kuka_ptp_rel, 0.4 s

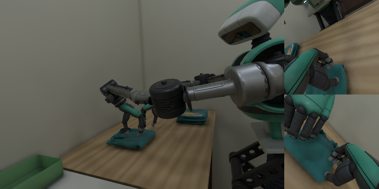R joints 83 38 -83 112 39 -73 65, 538 -36 873, 9 0 -100, 97 21 9, 31, tips 14 24 124, 21 70 125, 4 70 126, -13 70 122, -27 72 109. L joints 88 18 -71 51 101 -111 -120, 551 115 881, 7 0 -100, 91 40 7, 30, tips 15 -24 125, 21 -70 126, 4 -70 125, -13 -70 121, -27 -72 109. Torso joints 206. Base. Camera 205 773 1160, 40 -90 -15, -92 -40 -6

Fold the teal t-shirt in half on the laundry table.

R: PTP_REL {A1 -1.59, A2 -1.24, A3 -0.72, A4 1.80, A5 -3.99, A6 -4.32, A7 7.17}
R: GRIP(30.8)
L: PTP_REL {A1 3.21, A2 0.12, A3 -10.45, A4 4.16, A5 3.70, A6 0.66, A7 -9.33}
L: GRIP(30.4)
SET_torso({t1 -1.0})
